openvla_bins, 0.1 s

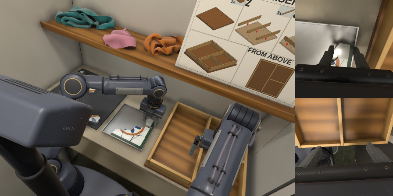R 210 211 600, -12 71 70, 91 36 -21, 110. L 14 112 860, -12 70 70, 90 38 -23, 47. Base. Camera 717, 12 -70 -70

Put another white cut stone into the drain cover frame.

128 128 128 128 128 128 255 127 129 129 128 128 128 101 128 128 128
